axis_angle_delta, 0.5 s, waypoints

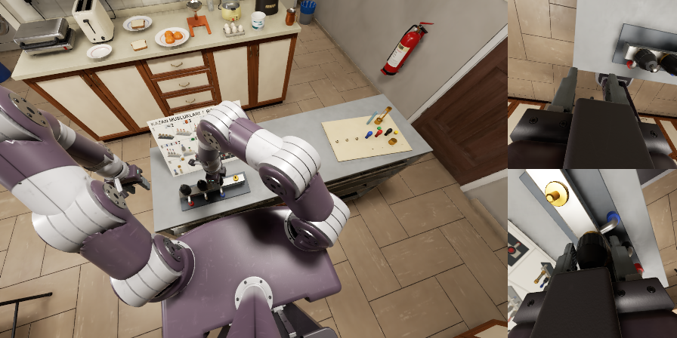R 385 45 929, 0 0 -100, -94 33 0, 51. L 378 326 1050, 0 0 -100, 1 -100 0, 44. Base. Camera 5 -15 1714, 45 -13 -89, -27 -96 0

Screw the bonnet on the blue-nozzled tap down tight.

right position: 0.1 -0.1 0.1; rotation: 0.00 0.00 1.00 61.3
left position: 0.0 0.0 0.0; rotation: 0.15 -0.53 -0.84 0.4
base: 0.0 0.0 0.0
